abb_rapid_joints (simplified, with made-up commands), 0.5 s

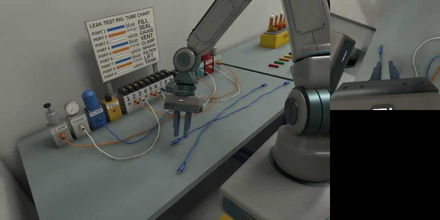R joints 47 33 71 135 -9 36 -86, 357 159 937, -18 39 -90, 91 41 0, 21. Torso joints 510. Base. Camera -41 506 1353, 68 -51 -52, -65 -75 -12
MoveAbsJ [47.5,33.1,70.6,134.6,-9.2,35.6,-86.2], v10, fine, tool0;
g_MoveTo 20.8;
Set_torso [509.9];
Set_base [0.0,0.0,0.0];

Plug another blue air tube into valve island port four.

MoveAbsJ [34.8,31.8,64.4,141.5,-8.7,21.3,-77.2], v150, fine, tool0;
g_MoveTo 20.7;
Set_base [0.2,0.0,0.0];
